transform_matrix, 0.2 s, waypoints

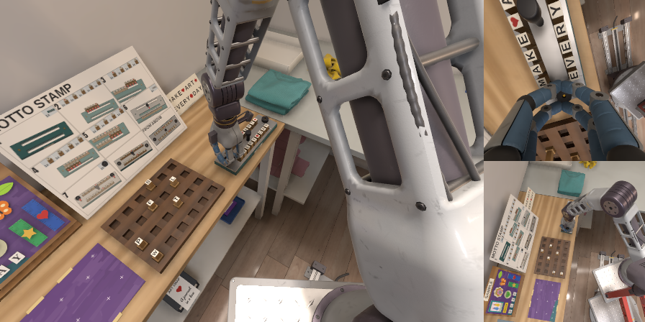R 717 252 28, 0 0 -100, -74 -68 0, 0, tips 19 -9 148, 18 1 144, -18 1 144, -18 -10 145. Base. Head 2 52. Camera 278 193 578, 61 2 -79, 4 -100 0
matrix: 0.677 -0.736 0.000 0.717 -0.736 -0.677 -0.004 0.252 0.003 0.003 -1.000 0.028; gripper: 0.000; thumb: 0.019 -0.009 0.148; index: 0.018 0.001 0.144; middle: -0.018 0.001 0.144; ring: -0.018 -0.010 0.145
base: 0.000 0.000 0.000
head: 0.040 0.910

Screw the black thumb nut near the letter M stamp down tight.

matrix: 0.862 -0.506 0.001 0.717 -0.506 -0.862 -0.004 0.253 0.003 0.003 -1.000 0.030; thumb: 0.018 0.008 0.141; index: 0.018 -0.012 0.138; middle: -0.018 -0.010 0.138; ring: -0.018 0.002 0.140
head: 0.042 0.910
